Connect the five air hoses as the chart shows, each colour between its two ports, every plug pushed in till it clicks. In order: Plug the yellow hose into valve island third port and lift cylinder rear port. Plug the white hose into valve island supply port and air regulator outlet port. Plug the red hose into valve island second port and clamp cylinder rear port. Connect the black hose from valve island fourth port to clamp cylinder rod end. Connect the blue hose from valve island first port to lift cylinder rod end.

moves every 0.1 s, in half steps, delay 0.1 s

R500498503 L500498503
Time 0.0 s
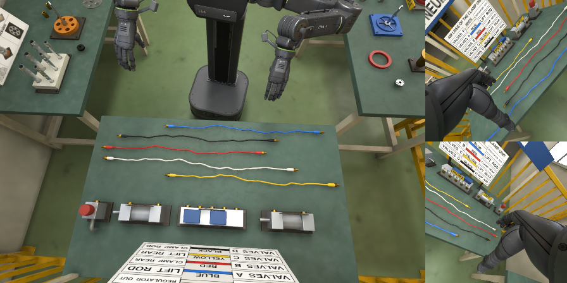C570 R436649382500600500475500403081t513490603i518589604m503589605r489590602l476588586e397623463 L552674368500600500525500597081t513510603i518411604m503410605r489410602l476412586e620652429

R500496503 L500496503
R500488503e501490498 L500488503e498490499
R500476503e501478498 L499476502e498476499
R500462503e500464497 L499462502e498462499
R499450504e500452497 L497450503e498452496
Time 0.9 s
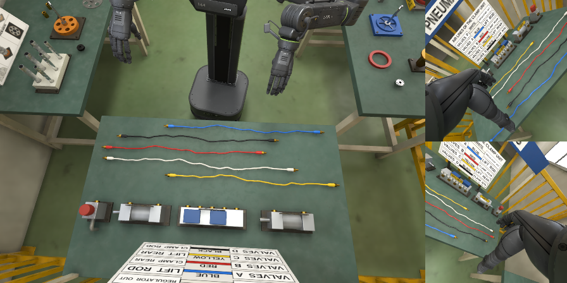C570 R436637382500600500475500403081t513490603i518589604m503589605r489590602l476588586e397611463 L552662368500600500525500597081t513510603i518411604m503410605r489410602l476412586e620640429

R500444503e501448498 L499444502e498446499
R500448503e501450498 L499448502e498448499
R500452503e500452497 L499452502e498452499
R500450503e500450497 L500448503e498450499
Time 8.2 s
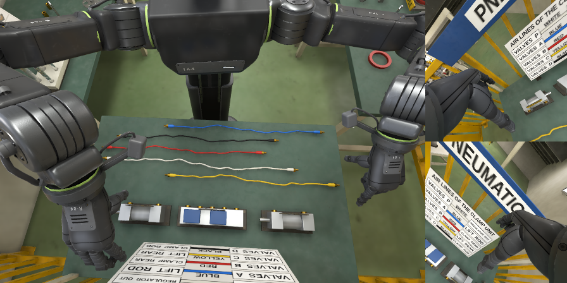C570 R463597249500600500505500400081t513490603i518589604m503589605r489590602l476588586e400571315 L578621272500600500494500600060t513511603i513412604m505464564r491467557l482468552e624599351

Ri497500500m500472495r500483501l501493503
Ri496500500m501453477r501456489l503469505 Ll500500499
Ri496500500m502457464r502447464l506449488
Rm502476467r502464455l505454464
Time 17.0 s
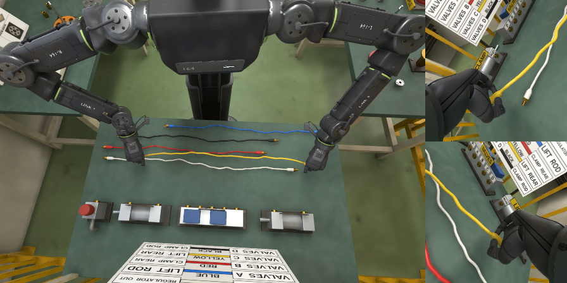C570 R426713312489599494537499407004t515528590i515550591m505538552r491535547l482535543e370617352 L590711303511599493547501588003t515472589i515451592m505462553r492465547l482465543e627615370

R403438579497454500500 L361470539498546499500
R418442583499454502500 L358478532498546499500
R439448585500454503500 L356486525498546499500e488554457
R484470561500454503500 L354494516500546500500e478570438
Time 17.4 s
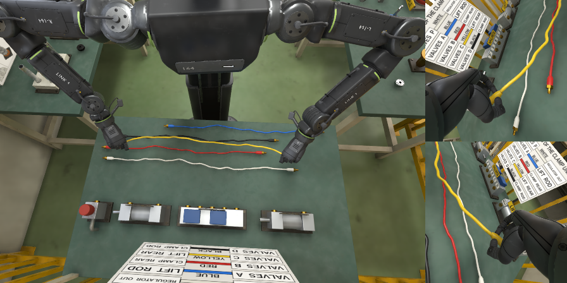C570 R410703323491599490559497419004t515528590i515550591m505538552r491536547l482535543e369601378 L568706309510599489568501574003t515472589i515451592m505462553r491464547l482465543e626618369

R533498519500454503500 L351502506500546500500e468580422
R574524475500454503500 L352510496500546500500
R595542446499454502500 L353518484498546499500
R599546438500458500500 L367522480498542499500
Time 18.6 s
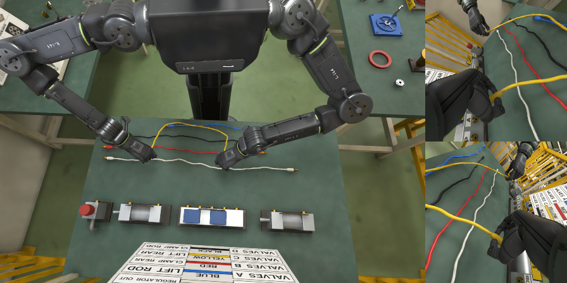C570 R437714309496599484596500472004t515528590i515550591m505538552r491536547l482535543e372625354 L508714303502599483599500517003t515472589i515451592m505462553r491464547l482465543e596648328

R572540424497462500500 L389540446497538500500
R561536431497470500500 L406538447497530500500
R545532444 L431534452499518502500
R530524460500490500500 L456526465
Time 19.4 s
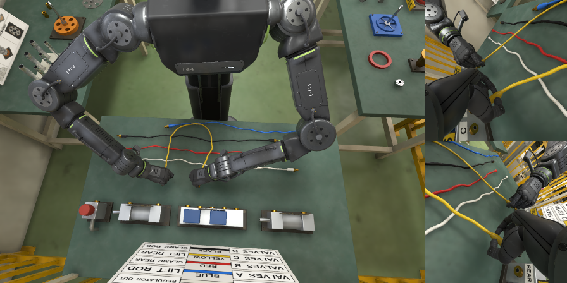C570 R450724292500599483600499494004t515528590i515550591m505538552r491536547l482535543e382641342 L486724290499599483600500494003t515472589i515451592m505462553r491464547l482465543e574648313

hold
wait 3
L503500503t501493497
R505498504 L506500502
hold
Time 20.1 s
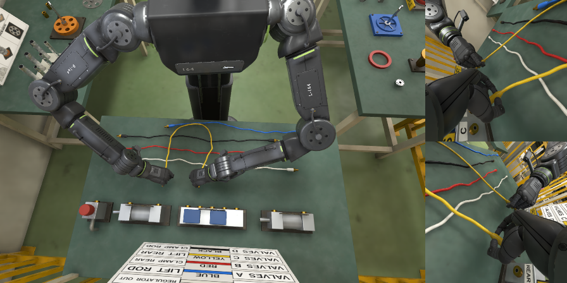C570 R450724292500598482600499494004t515528590i515550591m505538552r491536547l482535543e382641342 L486724290499598483600500494003t515472589i515451592m505462553r491464547l482465543e574648313

hold
hold
hold
R495508478502500501500 L504508480
R488518457504500501500 L505516458503498500500
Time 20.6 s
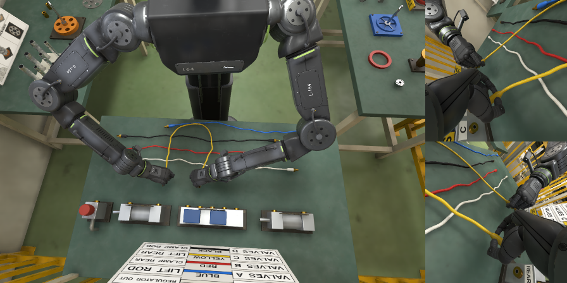C570 R450724292500598482600499494004t515528590i515550591m505538552r491536547l482535543e382642341 L487724290499598483600500494003t515472589i515451592m505462553r491464547l482465543e574647313

R485526439 L505522440
R485526436506502499500 L504522434503496500500
R485520442504502501500 L503518438
R489512453 L503510446
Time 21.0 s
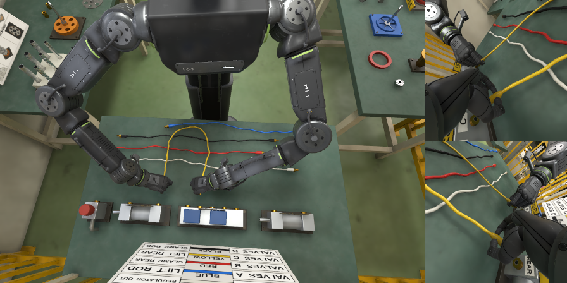C570 R448727284500599485600500494004t515528590i515550591m505538552r491536547l482535543e386645338 L487728282499599484600500495003t515472589i515451592m505462553r491464547l482465543e570646310

R493506464 L501504460500498500500
R497500472 L501502470
R499498476 L500500477
R501498483 L499500482e483500496
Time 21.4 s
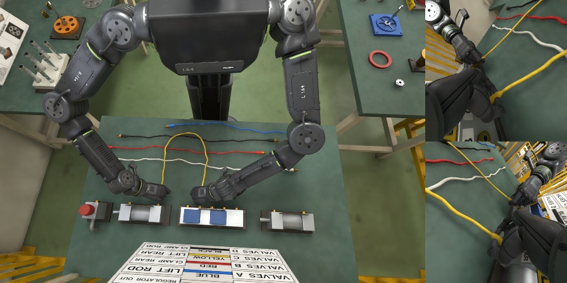C570 R446729277499599486600500494004t515528590i515550591m505538552r491536547l482535543e389647335 L488729274500599485600500497003t515472589i515451592m505462553r491464547l482465543e566647310

R500500490
R501498493
hold
hold
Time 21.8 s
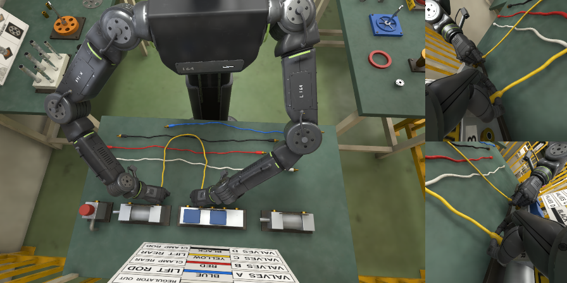C570 R446729275499599486600500494004t516528590i515550591m505538552r491536547l482535543e390648333 L487729272500599485600500497003t515472589i515451592m505462553r491464547l482465543e564647309

Lt500493498i502509495
hold
R502498501 L501498498
R502496510
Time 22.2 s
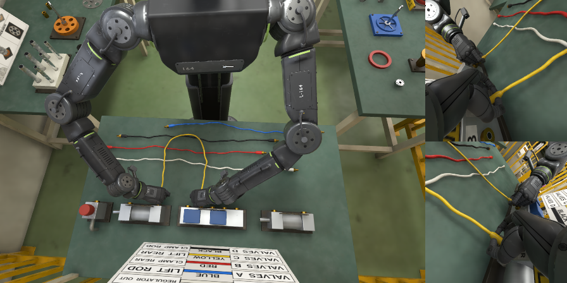C570 R446729275499599486600500494004t516528590i515550591m505538552r491536547l482535543e390648333 L487729272500599485600500497003t515472590i516451592m505462553r491464547l482465543e564647309

R502498514497500500500
R500498513492500501500
R498500509490500500500
R500498500
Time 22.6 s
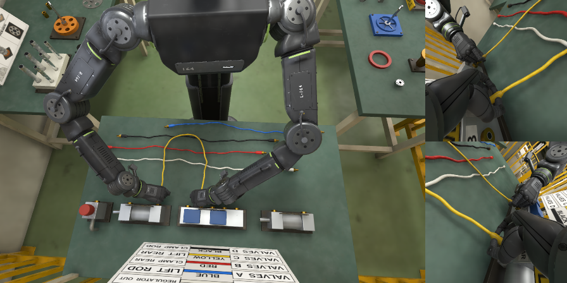C570 R446729276499599484600500493004t515528590i515550591m505538552r491536547l482535543e389647335 L487729272500599485600500497003t516472590i516451592m505462553r491464547l482465543e564647309

R501498493
R500498487
R502498488
hold
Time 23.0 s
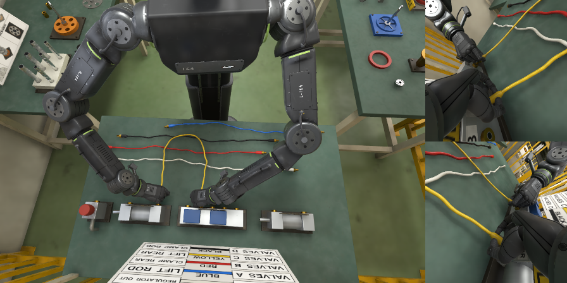C570 R446729275499598481600500494004t515528590i515550591m505538552r491536547l482535543e389647335 L487729272500599485600500497003t516472590i516451592m505462553r491464547l482465543e564647309

hold
hold
R501494498494500501500t500510495i502490496m500500501 L501494498492500501500t500490496i502510494
R503492500489500501500t501517489i503484490 L501492498482502501500t501482490i503517488m500500501r500500501l500500501
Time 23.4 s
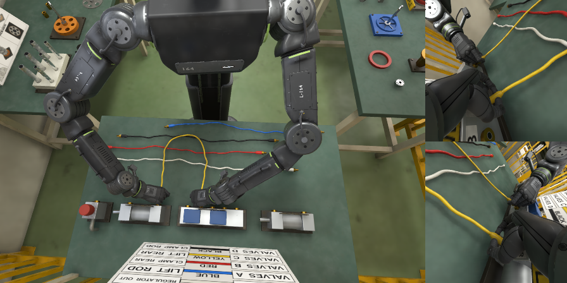C570 R446729274499598481600500494003t515528590i515550591m505538552r491536547l482535543e389648335 L487729272500599484600500497003t516472590i516451592m505462553r491464547l482465543e564647309

R503492497483500502500t503523485i505479485e489490504 L501490498476502501500t502477485i503521482
R503494497480498502500i504479484 L500490497476502501500t502477485
R501494496476496501500t502523484i504478483 L501490496473504501500t502477485i504522482r500499499
R502492494473494501500i505477483 L502490494472508503500m500500499l500500499
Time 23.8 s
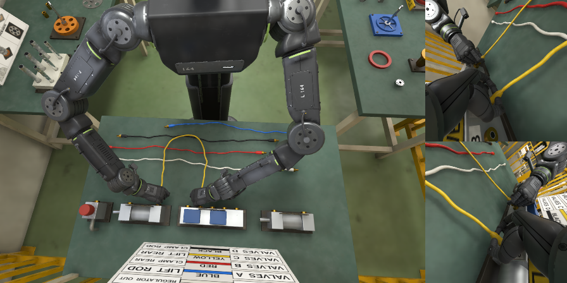C570 R446728274498597474600500494002t516529590i516550592m505538553r491536547l482535543e388647336 L487729271499597474600500496002t516471590i516451591m505462553r491464548l481465543e566645309

R501492493468492502500 L501492496466510504500
R501494493465490502500 L502492494463512504500
R499494492460488501500 L502494491461512504500
R499496489460488499500 L503494487459512506500
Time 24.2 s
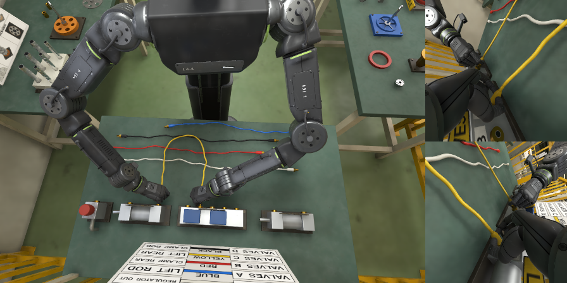C570 R446728273499591459600500498002t516530590i515550592m505538553r491536547l482535543e387646338 L487728271497591459600500491002t516471590i516451592m505462553r491464547l481465543e569649312

R498496483466488498500 L503496484465510505500
R498496480474490500500 L504496480476510504500
R496496479487492500500 L504496480489508501500
R498496478499494502500t499522485i505477481 L504496475500506500500
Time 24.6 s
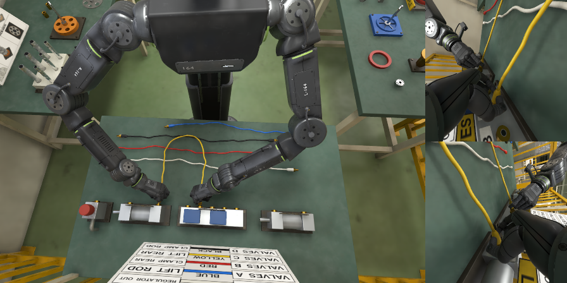C570 R446727272503582443600500505002t518530589i515550592m505538553r491536547l482535543e386649342 L487727269491582443599500484002t519471590i515451592m505462553r491464547l481465543e571654317

R497496475504496501500 L504498475506504499500
R498496478507498501500 L504498475
hold
R499498482t500521485
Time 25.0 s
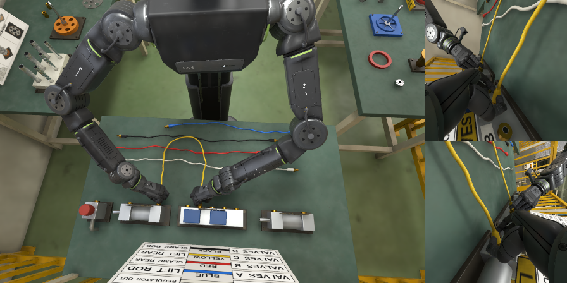C570 R446727270505583444600500509001t519530589i516550592m505538553r491536547l482535543e387649341 L487727268489582444598500481001t520471589i515451592m505462553r491464547l481465543e570650312

R499498482500502500500
hold
hold
hold
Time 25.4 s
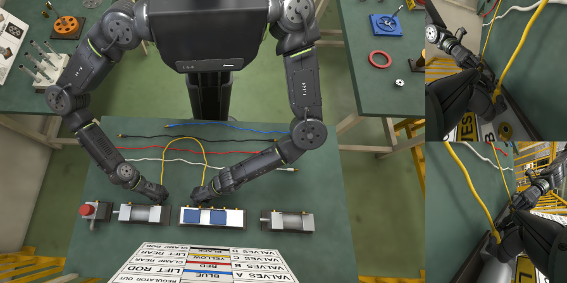C570 R446727270505583445600500509002t520530589i516550592m505538553r491536547l482535543e387649341 L487727268489582444598500481001t520470589i515451592m505462553r491464547l481465543e570649312

hold
R498500493t500519489i504479485 L499498492500500500500t499481488i504520486
R499500502500500500500t499508496i501490495 L496496499t499491496i502510495
R497500503t500499500i500499500 L494496501t500501500i500500501
Ri500501500 Li499499500
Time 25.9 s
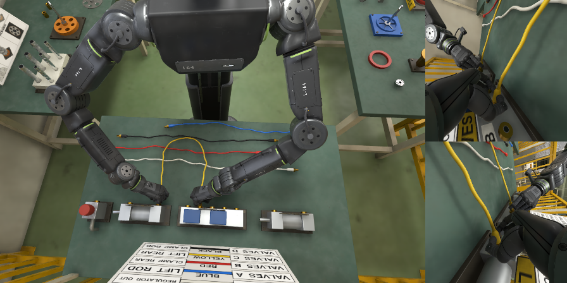C570 R446727270505583445600500509002t519530589i515550592m505538553r491536547l482535543e387649341 L487727268489582444598499481002t521471589i516451592m505462553r491464547l481465543e570650313

Rt500498500i500501500 Lt499501500i499498500
R498496506t500498500i500502499 L499494504t499501500i499498499
R493474515t500495500i500504499 L511472512t499503500i500495500
R483452525500502500500t498495501i500504499m500499504r500499504l500499503 L526448521500498500500t496504501i499495500m500501504r500500503l500500501
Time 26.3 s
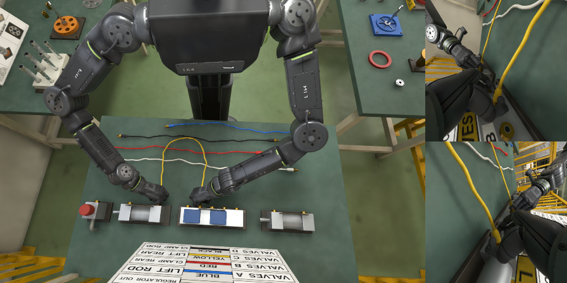C570 R446727270505583445600500509005t520528589i515553593m505538553r491536547l482535543e387649341 L486727267490583445598500481006t521474590i515449592m505462553r491464547l481465543e570650313

R472442531504516498500t496496502m500498506r500499503 L546438529503488503500t495504501m500502506r500502505l501502504
R465446536507528495500t496498501m500499506r500498504l501498505 L565438534506476505500t496501501m500501507r500502506l501501503
R461452538510540490500m500500505r500499504 L578448537509464508500m500500505r500501503l501502505
R460458540510544488500t498500500i499499500l501499503 L585456535511458509500t499499500m500499504r500500502l500500503
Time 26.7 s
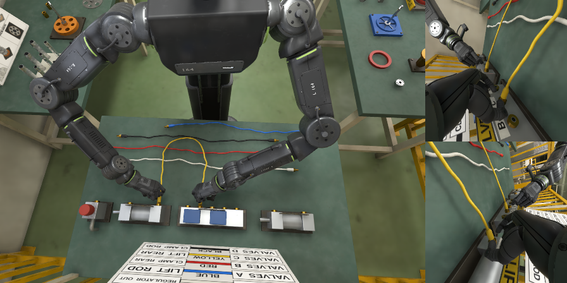C570 R441719275500584446600499499011t516523590i515557592m505536559r491534551l482533547e379638346 L493717272492584446599501488011t516478591i514444592m505464559r491465552l482466546e584651320

R456464542510546488500m500500502r500501503 L588466535511454509500r500500502
R452468544510546488500r500500502l500500501 L589472533510452510500t499500500l500500501
R448470545510546488500m500500501 L592474533510452510500l500500501
R445474546510546490500 L594478533511452509500
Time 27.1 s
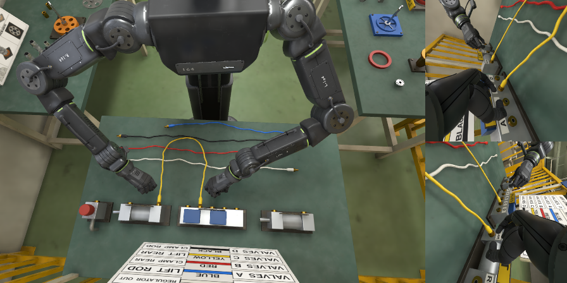C570 R434714280494587452597494477011t514523590i514556592m505536562r491534555l482533549e375634353 L505712277500587450599506510011t515477591i514444592m505463562r491465554l482466549e593654330

R442476546510546490500 L594482533512452510500r500501501
R439480543510548490500 L595486535512452510500
R439484543510548490500 L595488535512452510500
R439488543510548490500 L596490534511452509500
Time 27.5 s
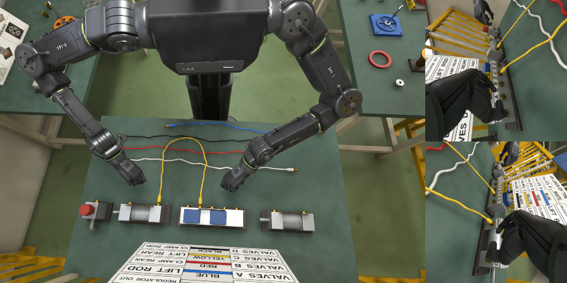C570 R425710288489591459588490453011t514523590i514556592m505537562r491534555l482533550e373632366 L521709282507590457593510536011t515477591i514444592m505463562r491466555l482467549e603654344

R438492542510548490500 L594494533511452509500
R433496541512548492500 L594496533511452509500
R433498541512548492500 L594498530512452510500e540464555
R434500544512550492500 L593500529512454510500
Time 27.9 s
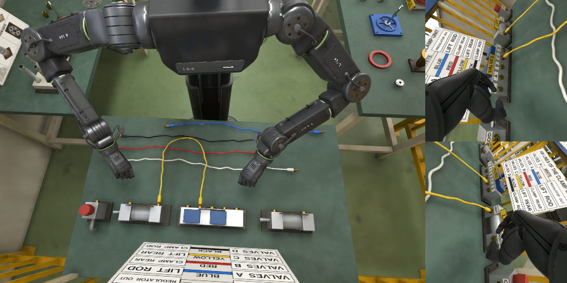C570 R415708295485594468572488431011t514523590i514556592m505537562r491534555l482533550e374631379 L536708287513593466579511560011t515477591i514444592m505463562r491466555l482467549e610651356

R434502544512550492500 L594502527512454510500
R434504544512548492500 L594506530514454508500
R435506545512548492500 L596508531512452507500
R437510547512548492500 L596508531512452507500
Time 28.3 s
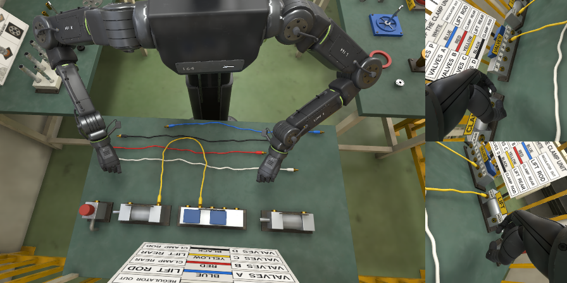C570 R404709302483597480548490413011t514523590i514556592m505537562r491534555l482533550e378633393 L553709293515596478558510581011t515477591i514444592m505463562r491466555l482467549e617643365

R437516547510548490500 L596512531512452507500
R438520545510548490500 L596514531512454510500
R438526542510548490500e531520541 L594520530512454510500
R440528539510548490500e530524532 L591524527511454509500
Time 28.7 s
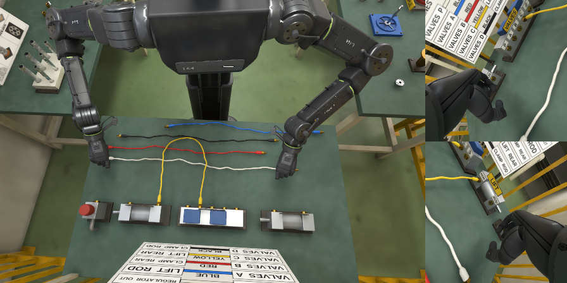C570 R393711309485598490523494403011t514523590i514556592m505537562r491534555l482533550e384636402 L569711298514598489534506594011t515477591i514444592m505463562r491466555l482467549e621635371

R445536536512546492500e531530525 L588534525511458506500
R451544532511540493500e532536518 L580544521511464506500
R463552527507528495500 L565552519507476503500
R474554520 L543554514
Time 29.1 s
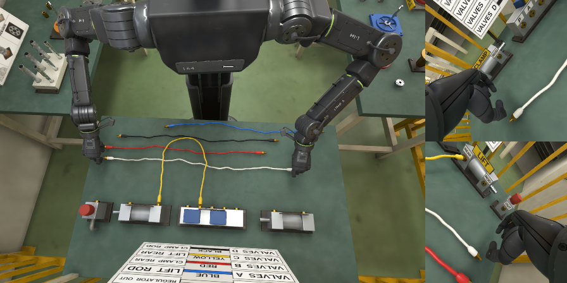C570 R385717315489599499498499400011t514523590i514556592m505537562r491534555l482533550e388640405 L582717302511599497512501599011t515477591i514444592m505463562r491466555l482467549e623632373

R486540511 L522540510
R494522508
hold
L502502501
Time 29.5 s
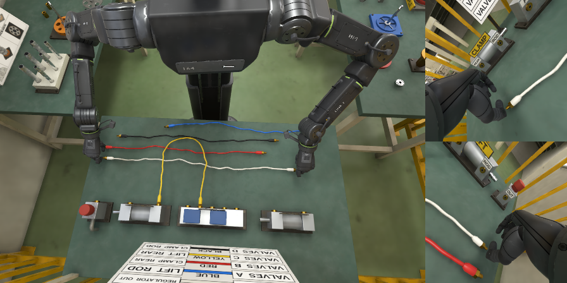C570 R382723317489599500494500400011t514523590i514556592m505537562r491534555l482533550e389643405 L586723303511599499508500600011t515477591i514444592m505463562r491466555l482467549e622634374

hold
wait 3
R498500499 L498500499
L497500497
R498500499
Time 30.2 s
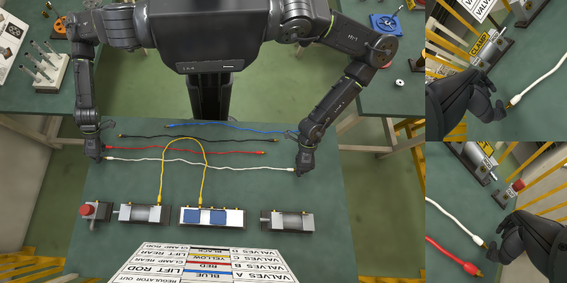C570 R382723317489599500494500400011t514523590i514556592m505537562r491534555l482533550e389643405 L586723303511599499508500600011t515477591i514444592m505463562r491466555l482467549e622634374

hold
L500498500
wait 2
R507520501 L493522502499498502500
R514542498501502498500 L487546503
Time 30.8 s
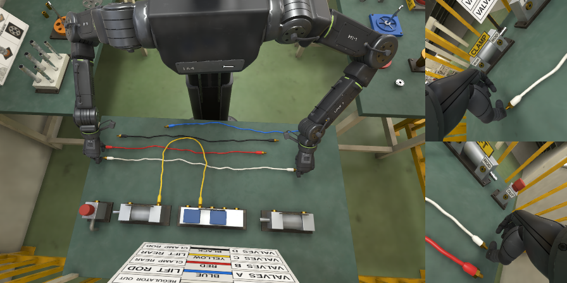C570 R382723317489599500494500400011t514523590i514556592m505537562r491534555l482533550e390643404 L586723303511599499508500600011t515477591i514444592m505463562r491466555l482467549e621635374

R517560498 L486564504500496500500
R514564496 L491570505500496500500
R508558499 L493564505
R503548500 L497552503
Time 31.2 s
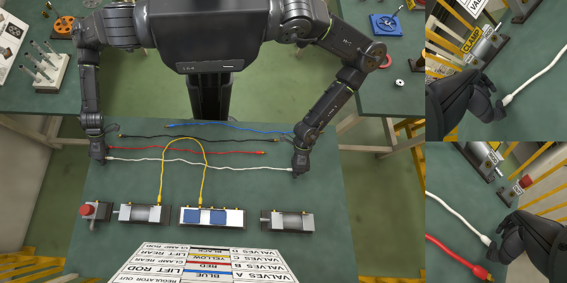C570 R384733317490599501493500400011t514523590i514556592m505537562r491534555l482533550e393650402 L585733303510599499506500600011t515477591i514444592m505463562r491466555l482467549e617644375

R500532500 L499534502
R500518500 L499518502
L499508502
hold
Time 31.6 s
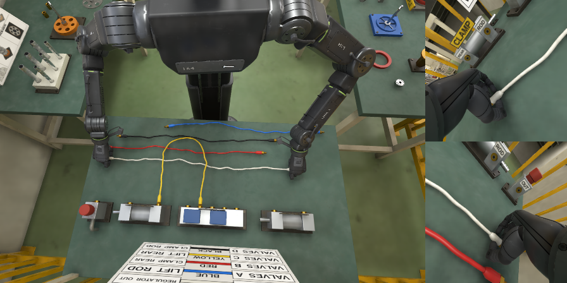C570 R385738317490599501493500400011t514523590i514556592m505537562r491534555l482533550e394652400 L584738303510599499506500600011t515477591i514444592m505463562r491466555l482467549e615647375

hold
Rt500502500i500497500 Lt500497500i500503500l501501501
Rt500505500i501495500 Lt500495500i501505500
Rt500504500i501495500
Rt500503500i501495500 Li501505500
